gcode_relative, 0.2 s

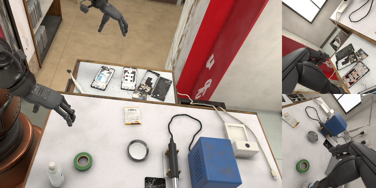R 445 -210 313, 0 0 -100, 100 -10 0, 81, tips 13 -10 103, 18 89 104, 3 90 105, -11 90 102. L 561 216 304, 0 0 -100, -100 0 0, 81, tips 13 10 103, 18 -89 104, 3 -89 105, -11 -90 102. Camera 607 -564 836, 11 66 -75, 99 1 15

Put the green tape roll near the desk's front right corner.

T1 G91 G1 X19.3 Y-5.6 Z-26.3 A0.0 B0.2 C-3.6 S80.6
